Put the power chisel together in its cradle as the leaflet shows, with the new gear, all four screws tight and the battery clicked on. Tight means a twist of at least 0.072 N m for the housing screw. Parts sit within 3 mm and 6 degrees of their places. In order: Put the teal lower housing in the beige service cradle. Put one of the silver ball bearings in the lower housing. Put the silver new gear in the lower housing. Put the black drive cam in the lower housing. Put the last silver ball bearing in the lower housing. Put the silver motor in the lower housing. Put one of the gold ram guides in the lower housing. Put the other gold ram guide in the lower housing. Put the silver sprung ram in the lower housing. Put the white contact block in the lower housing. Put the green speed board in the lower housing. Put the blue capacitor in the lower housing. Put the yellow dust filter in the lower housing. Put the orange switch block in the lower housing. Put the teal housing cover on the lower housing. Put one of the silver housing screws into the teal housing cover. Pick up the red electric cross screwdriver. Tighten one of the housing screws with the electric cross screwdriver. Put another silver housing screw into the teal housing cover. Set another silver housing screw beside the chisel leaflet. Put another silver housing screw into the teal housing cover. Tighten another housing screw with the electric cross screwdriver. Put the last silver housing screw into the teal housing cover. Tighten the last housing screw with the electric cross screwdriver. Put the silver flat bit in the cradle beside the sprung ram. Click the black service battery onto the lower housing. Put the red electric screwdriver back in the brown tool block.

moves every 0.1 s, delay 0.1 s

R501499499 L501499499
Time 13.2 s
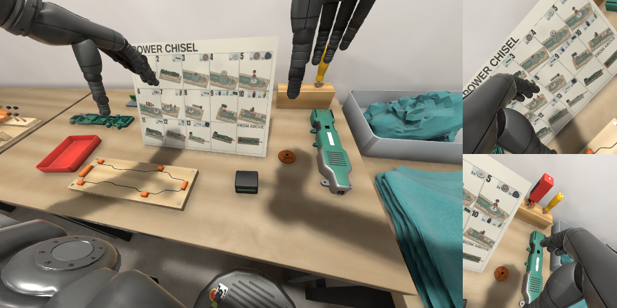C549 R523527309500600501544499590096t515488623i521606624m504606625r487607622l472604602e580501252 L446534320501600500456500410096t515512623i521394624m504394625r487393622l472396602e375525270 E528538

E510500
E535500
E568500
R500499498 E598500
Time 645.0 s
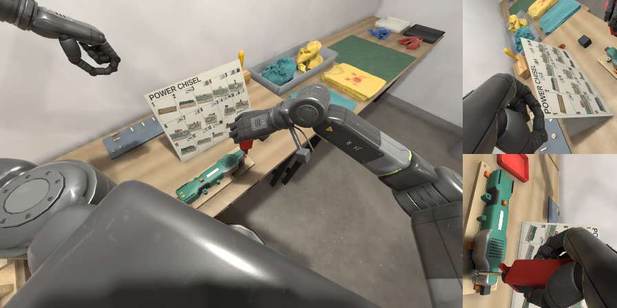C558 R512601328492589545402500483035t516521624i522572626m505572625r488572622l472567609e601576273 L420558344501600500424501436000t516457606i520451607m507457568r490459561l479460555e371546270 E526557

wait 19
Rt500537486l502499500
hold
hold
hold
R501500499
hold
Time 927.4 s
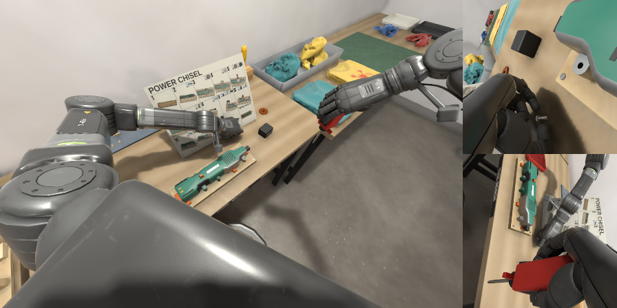C558 R575586335498594534401504483035t506520624i521568626m504573626r487567622l472563609e622552255 L498648367495595532406507466011t517471607i518435608m506456574r490459566l479461559e408574323 E526557

L500501498
L501501498
hold
Lt501500500
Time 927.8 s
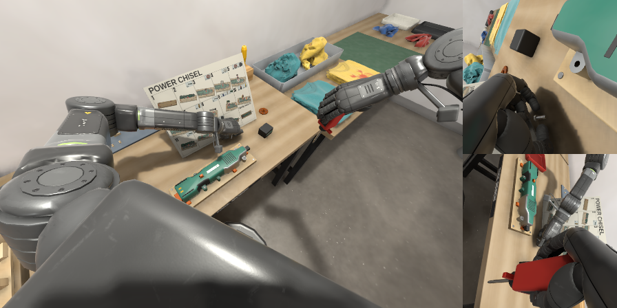C558 R575586335498594534401504483035t506520624i521568626m504573626r487567622l472563609e622552255 L498649367495595532406507466011t517471606i518435608m506456574r490459566l479461559e408575323 E526557

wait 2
L500500499t501495500i500505500
hold
Li501506499
Li500506499
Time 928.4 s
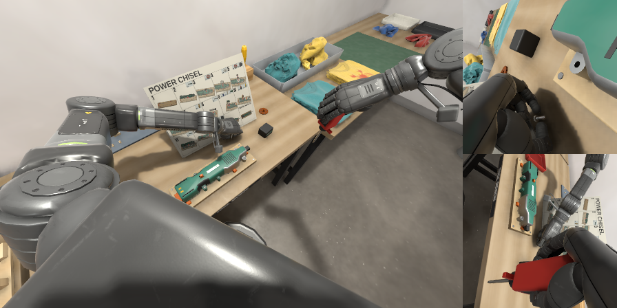C558 R575586335498594534401504483035t506520624i521568626m504573626r487567622l472563609e622552255 L498649367495595532406507466003t517467606i518440608m506456574r490459566l479461559e408575323 E526557

Li500505500
Rt506540487m501484495r501494498 Lt500498500i500505500
Lt500497500i500505500
Lt500497500i501505500
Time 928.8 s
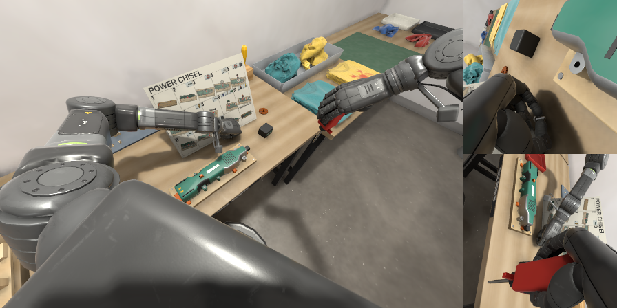C558 R575586335498594534401504483035t504520624i521568625m505573626r487567622l472563609e622552255 L498649367495595532406507466000t517464606i519446608m506457574r490459566l479461559e408575323 E526557

Lt500497500
Lt500497500
Lt500497500
L499498499t500499499i500502499r500500499
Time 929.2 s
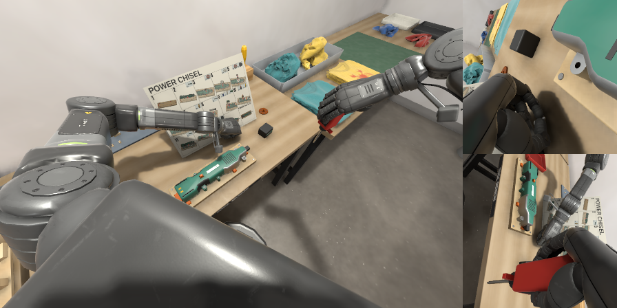C558 R575586335498594534401504483035t504520624i521568625m505573626r487567622l472563609e622552255 L498649367495595532406507466000t517462607i519448608m506457574r490459566l479461559e408575323 E526557

L500496499t500498498i500503498m500500497r500500497l500499498
L500494499t500499498l500500497
Rt509540487 L500492499t501498499m500500497r500500497
L500493499m500500497r500500497l500500498
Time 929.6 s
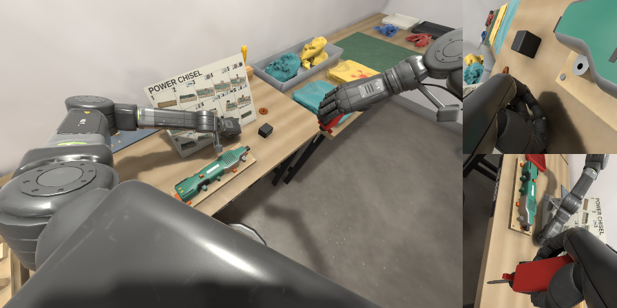C558 R575586335498594534401504483035t505520624i521568625m505573626r487567622l472563609e622552255 L498647367495595532406507466000t517463606i519448607m506456571r490459563l479461557e408574323 E526557

hold
Lm500500498l500499499
hold
hold
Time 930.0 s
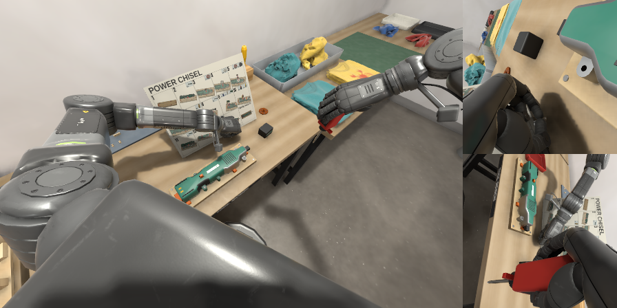C558 R575586335498594534401504483035t505520624i521568625m505573626r487567622l472563609e622552255 L498646367495595532406507466000t518463607i519449607m507456568r490459561l479460555e408573323 E526557

hold
hold
hold
hold
L508496499499499499500
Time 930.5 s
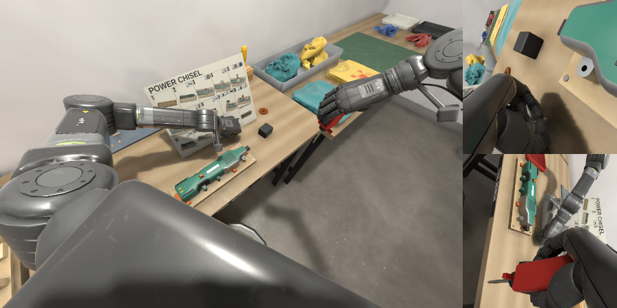C558 R575586335498594534401504483035t505520624i521568625m505573626r487567622l472563609e622552255 L498646367495595532406507466000t518463607i519449607m507456568r490459561l479460555e408573323 E526557

L517494500497497499500
L525494502496494498500e521503512
L527495503495491498500
L524497502495488498500
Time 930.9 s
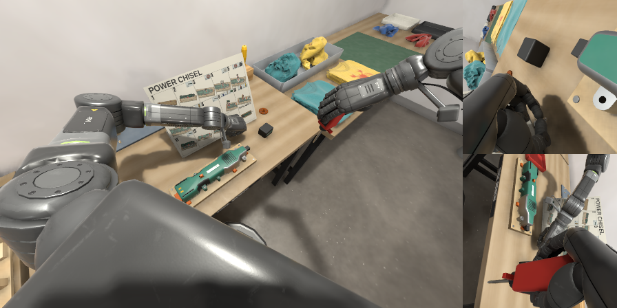C558 R575585335498594534401504483035t505520624i521568625m505573626r487567622l472563609e622551255 L507644368495596527409507458000t518463607i519449607m507456568r490459561l479460555e415574327 E526557

L518497499496485497500t500496498i500501500r500499499
L514499498497484497500
L513499498497484498500
L512499499497483498500
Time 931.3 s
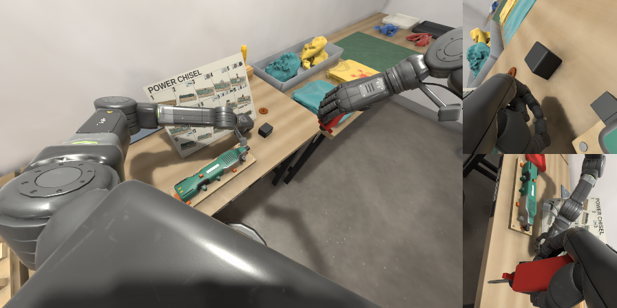C558 R575585335498594534401504483035t505520624i521568625m505573626r487567622l472563609e622551255 L514644368494598519421507439000t517463607i519449607m507456568r490458560l479460555e422580328 E526557

L511499499498483498500
L508500498498483498500
L505499498499483498500
L502499499499484498500
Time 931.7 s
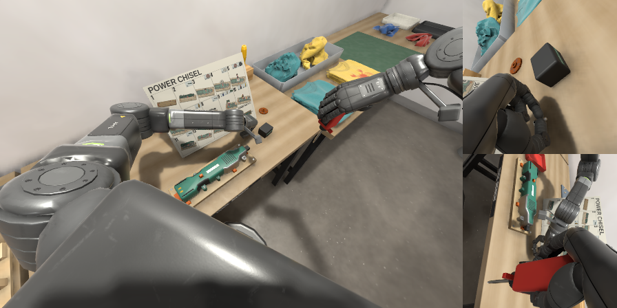C558 R575585335498594534401504483035t505520624i521568625m505573626r487567622l472563609e622551254 L517644368493599515441508420000t517463607i519448608m507456568r490458560l479460555e428584328 E526557

L501500499499484498500
L502500499499483498500e513506500
L503499499499483497500
L504499499499484498500
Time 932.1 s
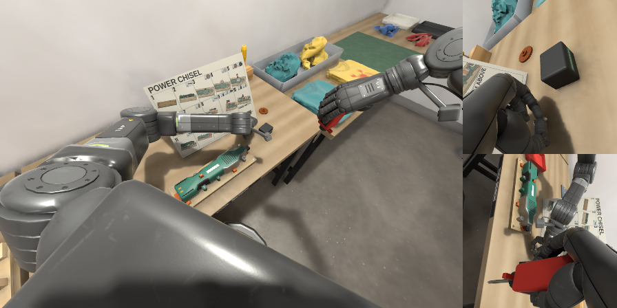C558 R575585335498594534401504483035t505520624i521568625m505573626r487567622l472563609e622551255 L518645367494599511460508409000t517463607i519448608m507456568r490458560l479460555e433588328 E526557

L503500499499484498500
L502500499499483497500
L501500500500483496500
L500500500500484496500
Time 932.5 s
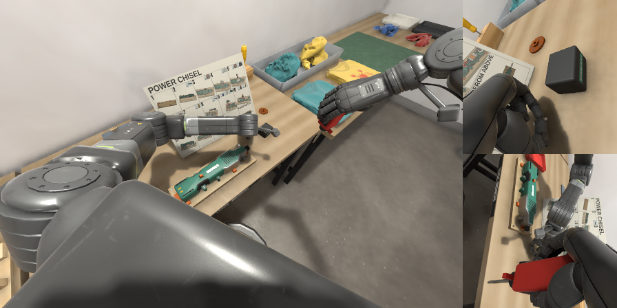C558 R575585335498594534401504483035t505520624i521568625m505573626r487567622l472563609e622551254 L520645367496600508483508402000t517463607i519448608m507456568r490458560l479460555e439591327 E526557

L499500500500484497500
L500500499500483497500e513505499
L501500499500483496500
Rt510540487m499484495 L501500499500484496500
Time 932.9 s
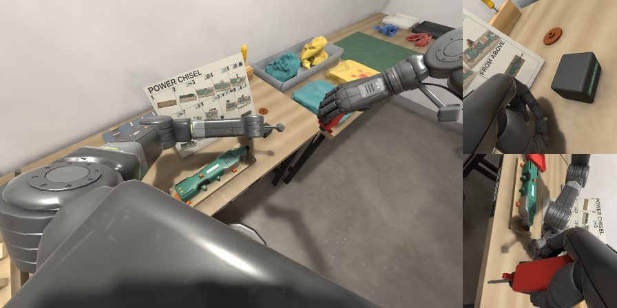C558 R575585335498594534401504483035t505520624i521568625m505573626r487567622l472563609e622551254 L520646368499600508507508401000t517463607i519448608m507456568r490458560l479460555e444594326 E526557

L501500499500484496500
L501501498501484496500
L500501498502484496500
L499501498502484495500
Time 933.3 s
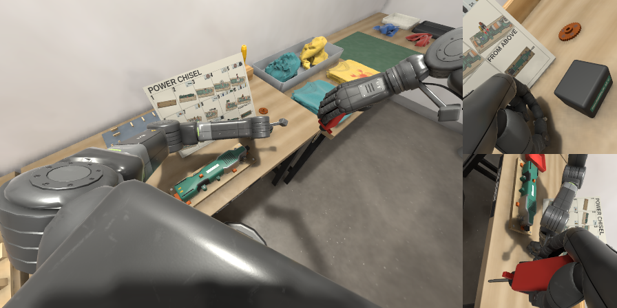C558 R575585335498594534401504483036t507519624i521568625m504572626r487566622l472563609e622551255 L521646367503600509530508405000t517463607i519448608m507456568r490458560l479460555e448597324 E526557

Rt507541486r501496499 L500500499502484495500
L499500499502484495500
L499500498503484495500e510504496
L499501498503484495500
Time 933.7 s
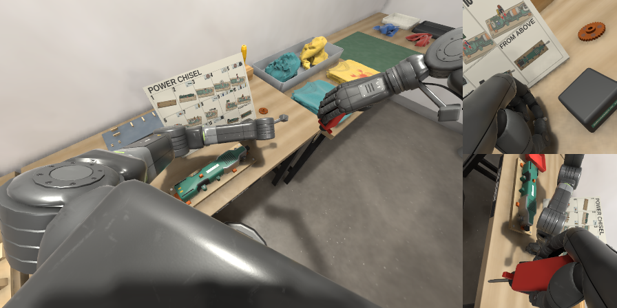C558 R575585335498594534401504483036t507519624i521568625m504572626r487566622l472563609e622551255 L521647367508599513552507415000t517463607i519448608m507456568r490458560l479460555e452600322 E526557

L499501498503484496500
L499502497503484497500
Rt506540487 L499501498503484497500
L499501498502487497500
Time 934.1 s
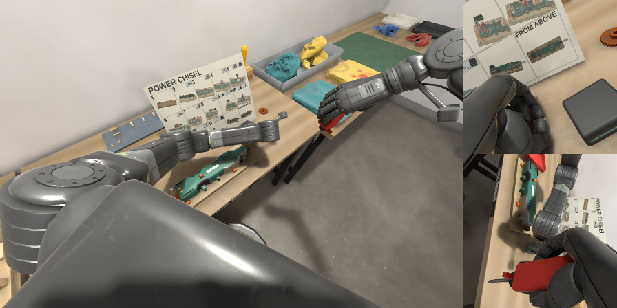C558 R575585335498594534401504483036t506519624i521568625m504572626r487566622l472563609e622551255 L521648367510597520573507432000t517463607i519448608m507456568r490458560l479460555e457603320 E526557

L499500499502492498500
L499500499501496500500
hold
hold
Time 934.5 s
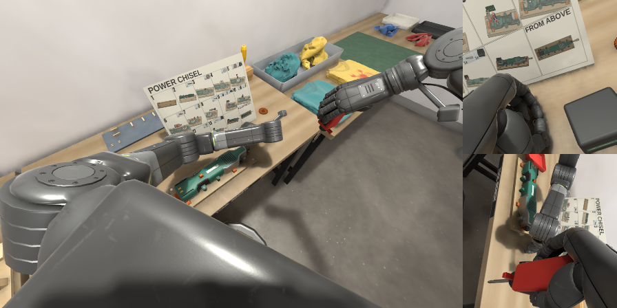C558 R575585335498594534401504483036t506519624i521568625m504572626r487566622l472563609e622551255 L521648367509597522576507436000t517463606i519448608m507456568r490458560l479460555e460604319 E526557

hold
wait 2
L499499500500500499500
hold
hold
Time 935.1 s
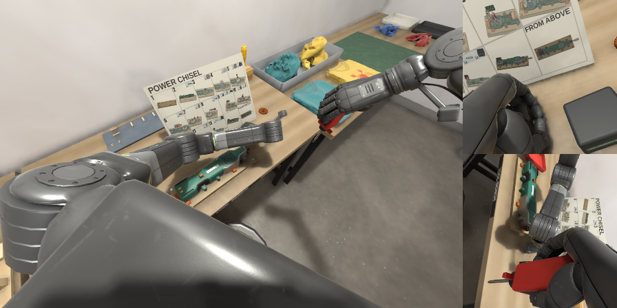C558 R575585335498594534401504483036t506519624i521568625m504572626r487566622l472563609e622551255 L521648367510597522576507436000t517463606i519448608m507456568r490458560l479460555e459604319 E526557

hold
Lt500499499i500501500
L498500499t499500500i500501500
L499500499t500501500i500499500
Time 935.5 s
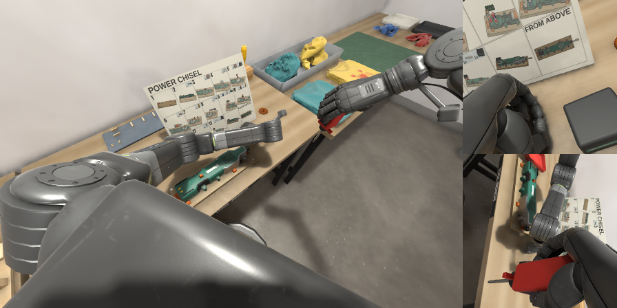C558 R575585335498594534401504483036t506519624i521568625m504572626r487566622l472563609e622551255 L521648367510597522576507436000t517463606i519448608m507456568r490458560l479460555e459604319 E526557

Lt500502500i500498500
Lt500503500i499497500
Lt500503500i499494500m500500502r500500502l500500502
Lt500501500r500501503
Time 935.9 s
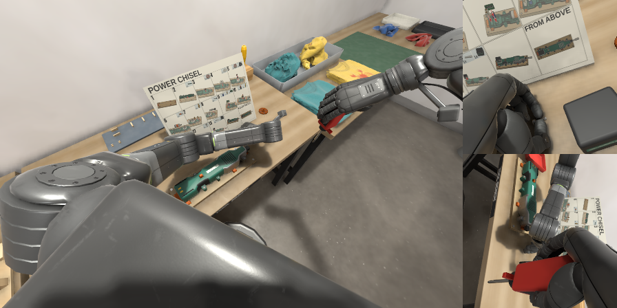C558 R575585335498594534401504483036t506519624i521568625m504572626r487566622l472563609e622551255 L521649367510597522576507436000t517466606i519445608m507456569r490458561l479460556e459604319 E526557

Lt500499500m500500502r500502503
Rt506540487 Lm500500502r500501503l500500502
Lt501501500i500497500m500500502r500500503l500501502
Lm500500502l500501502
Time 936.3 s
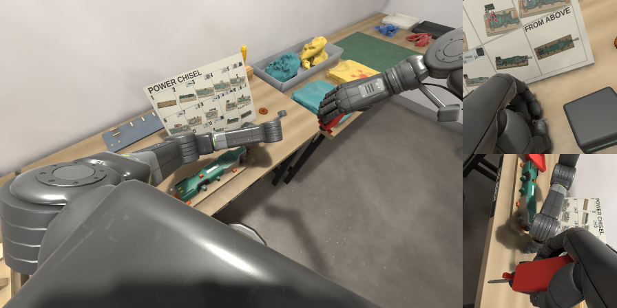C558 R575585335498594534401504483035t505520624i521568625m504572626r487566622l472563609e622551255 L521649367510597522576507436001t517465606i518441608m507456572r490460565l479460558e459604319 E526557

Lt500502500m500500502
Lt500503500i500498500m500500502
L499499500
hold
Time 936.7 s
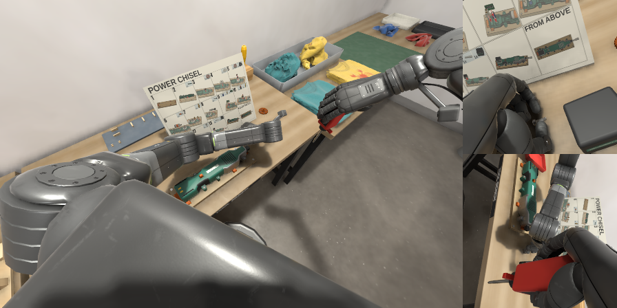C558 R575585335498594534401504483035t505520624i521568625m504572626r487567622l472563609e622551255 L521649367510597522576507436006t518469606i518438608m507456574r490460566l479461559e459604319 E526557

hold
hold
L499491498500502501500t500502500i499498500
L498484497499505501500
L496481497498511502500e487491510
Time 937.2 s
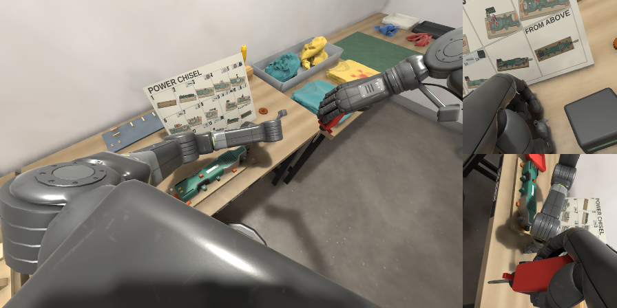C558 R575585335498594534401504483035t505520624i521568625m504572626r487567622l472563609e622551255 L521646367510597521574507433009t518470606i518436608m507456574r490460566l479461559e458603320 E526557

L494482497497516503500i500499500
L494487499497518504500
L496491500497519504500
L498494501498520504500
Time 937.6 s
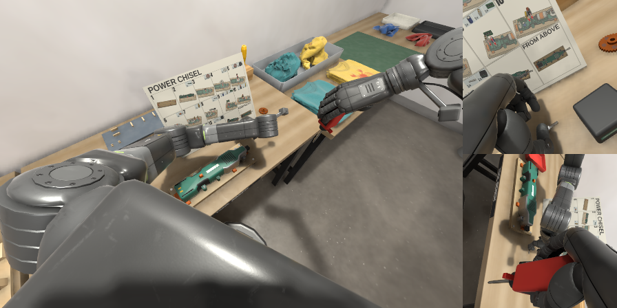C558 R575585335498594534401504483035t505520624i521568625m504572626r487567622l472563609e622551255 L519640366509599515555507417010t518471606i518435608m507456574r490460566l479461559e451599323 E526557

R499498499 L498494501498520503500
L497494501498519503500
L497494501499519503500e483488506
L498495500499520503500
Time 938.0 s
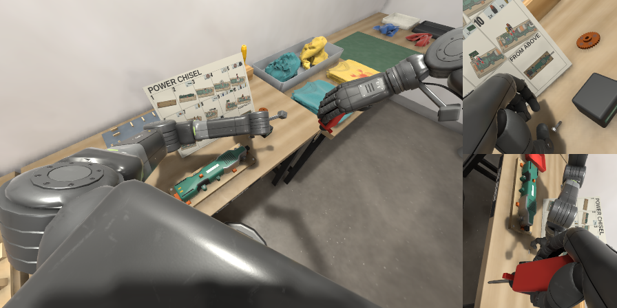C558 R575585335498594534401504483035t505520624i521568625m504572626r487567622l472563609e622551255 L518638367507599510526508404010t518471606i518435608m507456574r490460566l479461559e443595326 E526557

L498494500499520504500
L497495500500519504500
L497495500500519503500
L497495500500519503500
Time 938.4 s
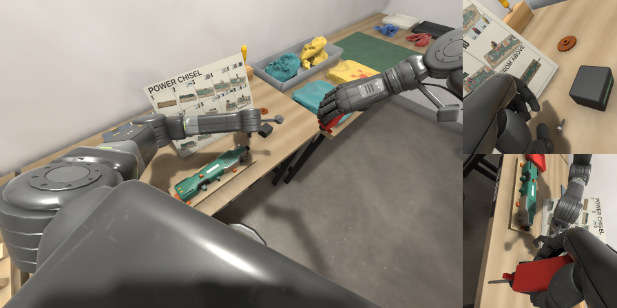C558 R575585335498594534401504483035t505520624i521568625m504572626r487567622l472563609e622551255 L517637367504600507501507400010t518471606i518435608m507456574r490460566l479461559e436591327 E526557

L498495500500519504500
L499496500500519503500
L500498500500520502500e486489503
L501499499501520502500
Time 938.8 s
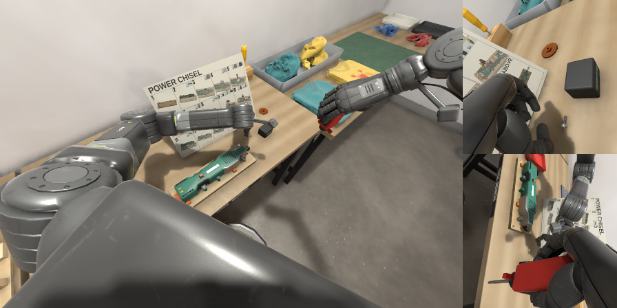C558 R575585335498594534401504483035t505520624i521568625m504572626r487567622l472563609e622551255 L517636367501600507473507404010t518471606i518435608m507456574r490460566l479461559e431587328 E526557

L501499499501519502500
L502499499501519501500
L502499499501520501500
L502499499501520501500
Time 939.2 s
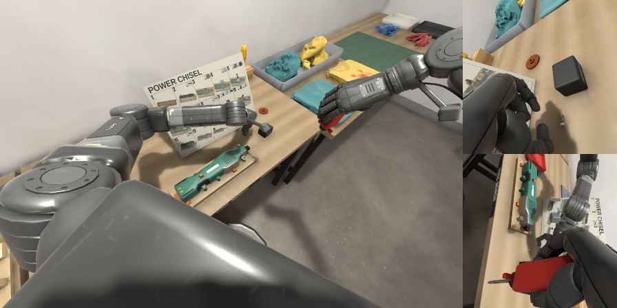C558 R575585335498594534401504483035t505520624i521568625m504572626r487567622l472563609e622551255 L518636367500600508447507416010t518471606i518435608m507456574r490460566l479461559e426584328 E526557

L501499499501519501500
L501500499501519501500
L502500499502519501500e495488503
L502499499502519501500
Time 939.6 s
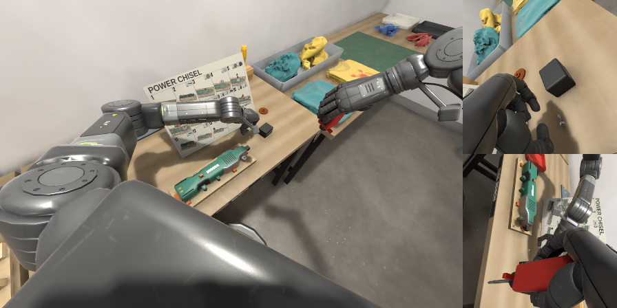C558 R575585335498594534401504483035t505520624i521568625m504572626r487567622l472563609e622551255 L518636367501600510425507434010t518471606i518435608m507456574r490460566l479461559e423580329 E526557

L502498498501520501500
L501499498501520501500
L501499499502519501500
L501500499502520500500
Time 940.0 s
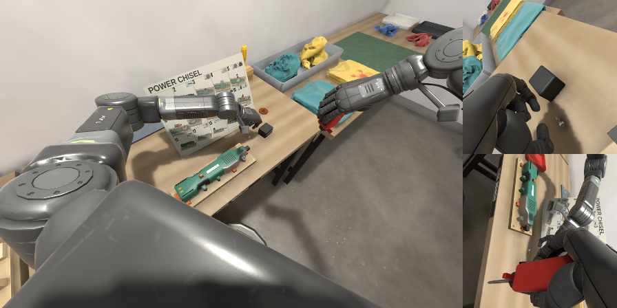C558 R575585335498594534401504483035t505520624i521568625m504572626r487567622l472563609e622551254 L519636367502599512409507458010t518471606i518435608m507456574r490460566l479461559e422576330 E526557

L501500498502520500500
L501500499502519500500
L502500499503519501500
L502500499505519500500
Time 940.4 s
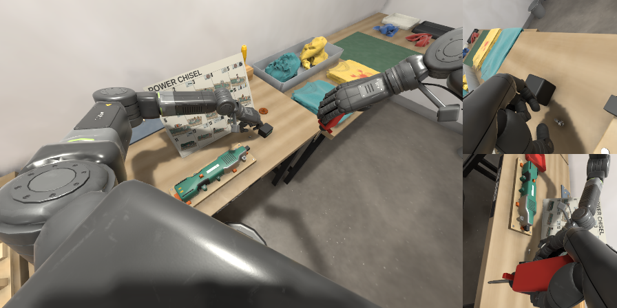C558 R575585335498594534401504483035t505520624i521568625m504572626r487567622l472563609e622551254 L520637367505599514401507485010t518471606i518435608m507456574r490460566l479461559e423573331 E526557

L501502498507518500500
L500502497510517499500
L500502497512516498500
L500503497513515498500
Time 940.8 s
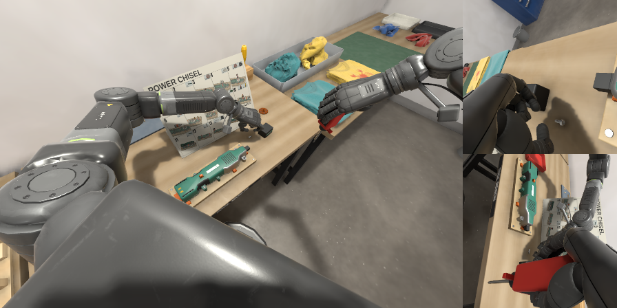C558 R575585335498594534401504483035t505520624i521568625m504572626r487567622l472563609e622551254 L520638367511596525401508511010t518471606i518435608m507456574r490460566l479461559e423574331 E526557

L500504497513515498500
L500504498513515497500
L499504498513515496500
L499503498512514495500
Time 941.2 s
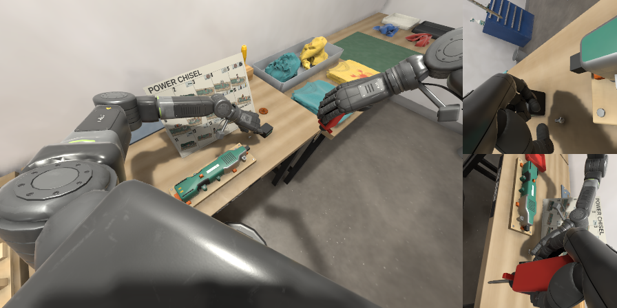C558 R575585335498594534401504483035t505520624i521568625m504572626r487567622l472563609e622551254 L521640367521590539406508533010t518471606i518435608m507456574r490460566l479461559e421577329 E526557

L499503498511514494500
L499503499512515493500
L499504498512515493500
L499504498512515493500
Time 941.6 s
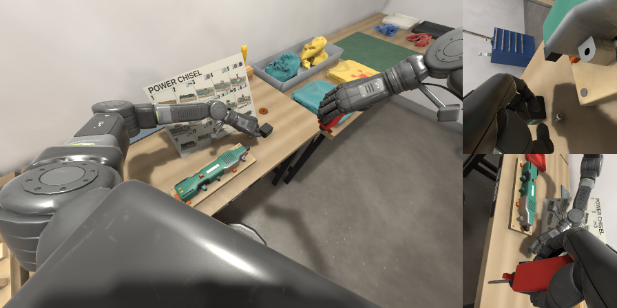C558 R575585335498594534401504483035t505520624i521568625m504572626r487567622l472563609e622551254 L521641367538580547416509553010t518471606i518435608m507456574r490460566l479461559e418582325 E526557

L499504498511514494500
L499506497508511495500
L499507497505506497500
L499505498
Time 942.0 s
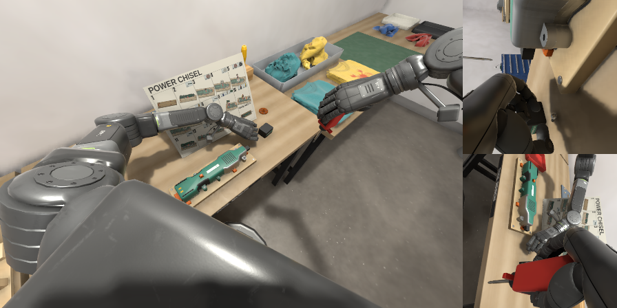C558 R575585335498594534401504483035t505520624i521568625m504572626r487567622l472563609e622551255 L521644367551571549426507567010t518471606i518435608m507456574r490460566l479461559e418589322 E526557

hold
hold
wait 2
Rt508540487i500479493m500484494 L499501498i500501500
L499504498t500499500
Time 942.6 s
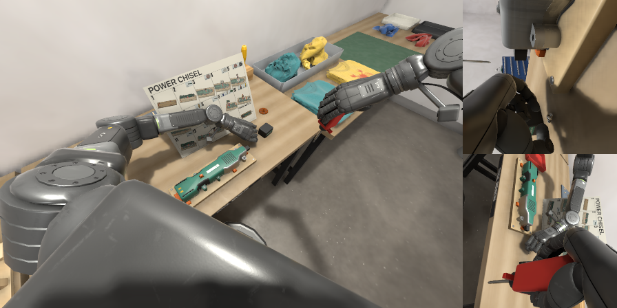C558 R575585335498594534401504483035t505520624i522568625m504573626r487566622l472563609e622551255 L521645367551571549426507567010t518471606i518436608m507456574r490460566l479461559e418589321 E526557

L499505499e502500501
L500504499
L499502500
hold
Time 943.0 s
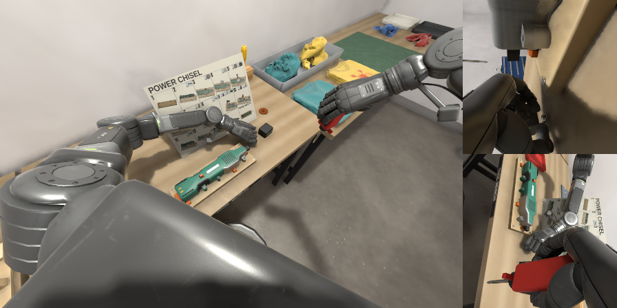C558 R575585335498594534401504483035t505520624i523567625m504573626r487566622l472563609e622551255 L521647367551571549426507567008t518470606i518436608m507456574r490460566l479461559e418589321 E526557

hold
L500499499
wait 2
L499499498
L499500497
L499501498
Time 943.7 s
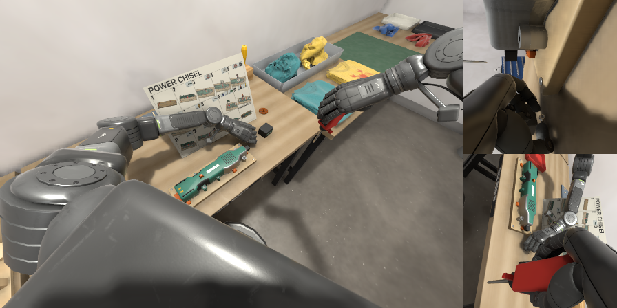C558 R575585335498594534401504483035t505520624i523567625m504573626r487566622l472563609e622551255 L521647366551571549426507567008t518470606i518436608m507456574r490460566l479461559e418590321 E526557

L500501499
L500501499
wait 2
Lt501496501i501505500
hold
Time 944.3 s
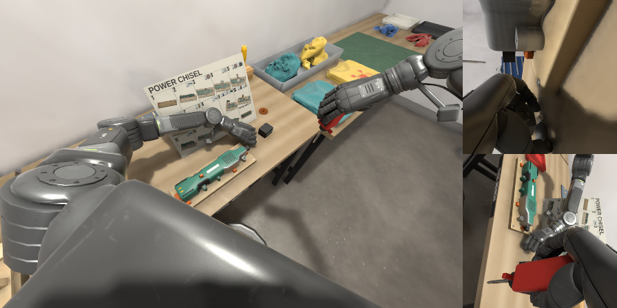C558 R575585335498594534401504483035t505520624i523567625m504573626r487566622l472563609e622551255 L521648367551571549426507567007t517469606i518437608m507456574r490460566l479461559e418590321 E526557

Li501505500
Lt501498500i500505500
Lt501498500i500505500
Rt509540487i497480493m500483494 Lt501498500i501505500
